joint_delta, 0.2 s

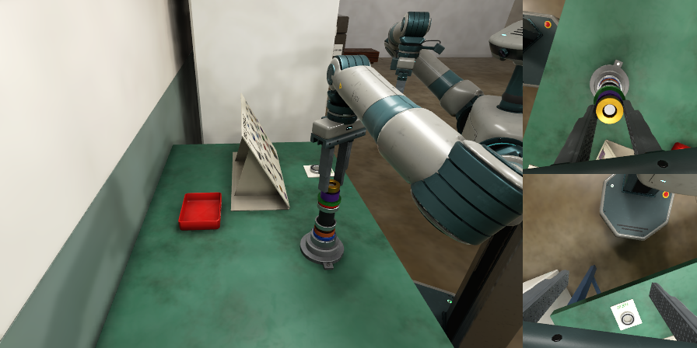R joints 118 38 -68 130 -47 103 -78, 339 -155 273, 0 0 -100, 0 100 0, 128. L joints 139 64 -112 123 119 -98 27, 433 353 216, 1 0 -100, 49 87 0, 41. Torso joints 605. Base. Camera 321 998 616, 36 -78 -51, -90 -43 1

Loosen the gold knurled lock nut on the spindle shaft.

R500500500501500500501500 L534494458501509514871460 B500500500
